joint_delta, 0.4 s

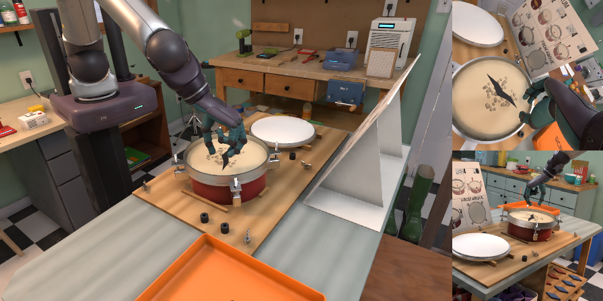R joints 14 33 17 94 21 34 -67, 588 60 139, -3 -12 -99, 65 75 -12, 26, tips 15 27 124, 23 69 125, 6 67 125, -10 40 66, -22 39 59. Torso joints 754. Base. Camera 1024 -319 469, -64 58 -50, 69 72 -5

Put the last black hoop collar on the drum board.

R433521525460426588450497t500501500i500500500m500499500r500500500l500500500 B500500500
